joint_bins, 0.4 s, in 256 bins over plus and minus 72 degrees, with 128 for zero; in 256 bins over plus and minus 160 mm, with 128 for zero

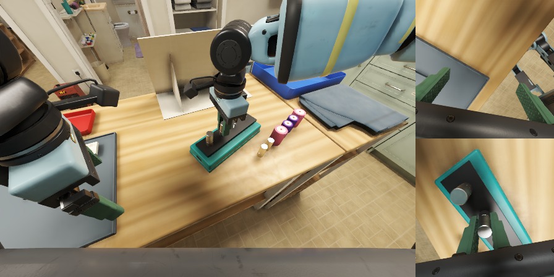R joints 149 17 -111 96 115 -76 140, 496 -46 87, 0 0 -100, 93 36 0, 19. L joints 152 51 -90 140 -60 90 41, 308 185 146, 0 0 -100, -75 -66 0, 110. Torso joints 329. Base. Head 0 51. Camera 215 0 384, 63 0 -77, 0 -100 0

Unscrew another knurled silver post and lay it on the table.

123 130 134 129 123 123 79 31 128 128 128 128 128 128 128 255 128 128 128 128 128 128
